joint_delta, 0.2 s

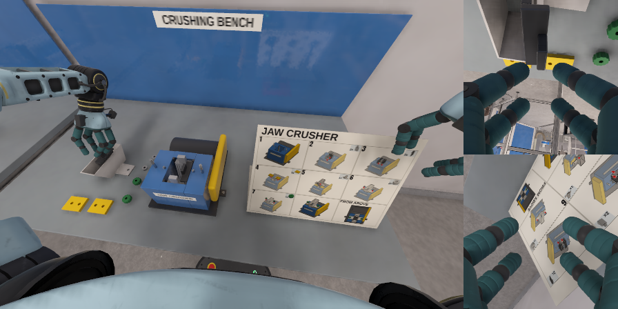R joints 144 81 -108 121 116 -115 15, 331 -332 314, 0 -1 -100, 87 49 0, 36, tips 19 -26 131, 19 26 131, -19 26 131, -19 -26 131. L joints -55 131 25 70 -62 99 -90, 411 489 141, -53 16 -83, -7 -99 -14, 19, tips 19 18 131, 19 -17 131, -19 -18 131, -19 18 131. Torso joints 634. Camera 127 7 546, 60 5 -80, 9 -100 0

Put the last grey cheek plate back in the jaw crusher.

R500500500500500500500501t500500501i500500500m500500500r500501500 L492498497505491486490501t500500501i500500500m500500500r500500500
